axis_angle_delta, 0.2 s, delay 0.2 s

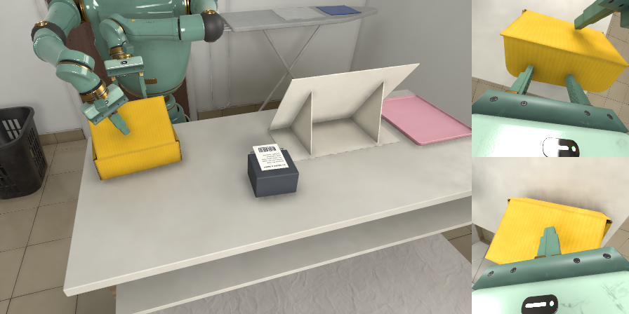R 646 -36 918, -7 33 -94, 53 -79 -32, 0. L 507 -19 947, 48 11 -87, 22 -98 0, 64. Base. Camera 1430 157 1400, -77 13 -62, 17 99 -1

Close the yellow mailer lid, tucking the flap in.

right position: -0.3 0.1 -0.8; rotation: -0.35 -0.91 -0.24 0.1; gripper: 0.0
left position: 0.1 0.0 -1.1; rotation: 0.19 -0.98 -0.01 2.0
